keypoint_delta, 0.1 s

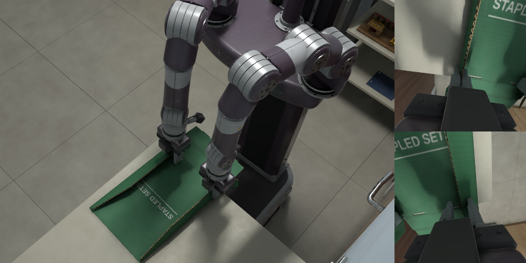R -7 1295 759, -1 100 1, -70 -2 71, 35. L 119 1299 637, 1 100 0, -70 1 71, 7. Base. Camera 2192, 4 84 55, 100 -5 0

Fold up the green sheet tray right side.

R501507500499499500505501493 L499500500503500498497500504 B500500500
